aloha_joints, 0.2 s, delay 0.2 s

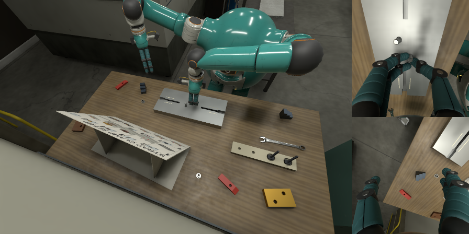R joints 120 114 -63 124 121 -106 3, 340 -367 160, 0 0 -100, 76 65 0, 126, tips 0 -75 146, 12 74 147, -12 74 147. L joints 144 34 -94 101 -64 73 -80, 400 -74 55, 3 0 -100, -99 -15 -3, 0, tips 0 9 145, 12 -10 147, -12 -5 145. Torso joints 379. Base. Camera 835 120 660, -43 -33 -84, -47 88 -9
[2.515, 0.585, -1.645, 1.759, -1.125, 1.282, -1.395, 0.00, 0.000, 0.009, 0.145, 0.012, -0.010, 0.147, -0.012, -0.005, 0.145, 2.093, 1.995, -1.102, 2.165, 2.105, -1.843, 0.048, 1.00, 0.000, -0.075, 0.146, 0.012, 0.074, 0.147, -0.012, 0.074, 0.147, 0.379, 0.000, 0.000, 0.000]

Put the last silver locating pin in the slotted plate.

[2.516, 0.587, -1.641, 1.754, -1.120, 1.288, -1.399, 0.00, 0.000, 0.005, 0.144, 0.012, -0.004, 0.144, -0.012, -0.005, 0.146, 2.093, 1.995, -1.102, 2.164, 2.105, -1.843, 0.047, 1.00, 0.000, -0.075, 0.146, 0.012, 0.074, 0.147, -0.012, 0.074, 0.147, 0.379, 0.000, 0.000, 0.000]
